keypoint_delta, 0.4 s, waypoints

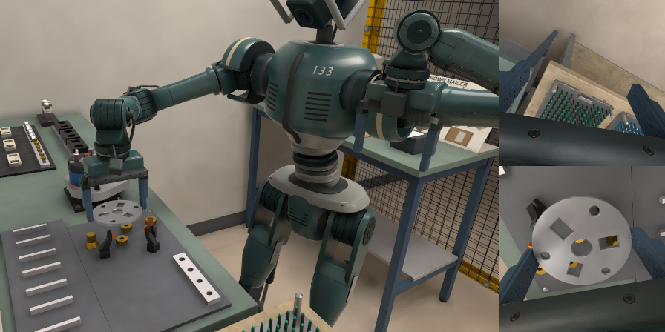R -257 430 767, 0 100 1, -83 0 -55, 103. L 264 234 668, 0 100 0, 77 0 -64, 110. Base. Camera 536, 2 38 93, 100 -6 0

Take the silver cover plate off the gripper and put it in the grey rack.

R542541427491501494507500505 L500500500501500499501500499 B500500500
